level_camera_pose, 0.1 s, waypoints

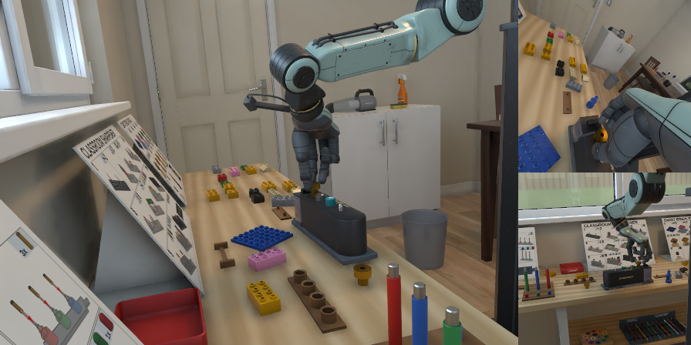R 97 207 845, -2 100 1, 44 0 90, 38, tips 19 27 148, 31 85 150, 8 85 150, -13 49 79. Base. Camera 325, -2 21 98, 100 9 0
R524552461498600501544500590038t500500500i500500500m500500500r500500500 B500500500

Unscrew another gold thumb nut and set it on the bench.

R524552461500600500559500581040t500499500
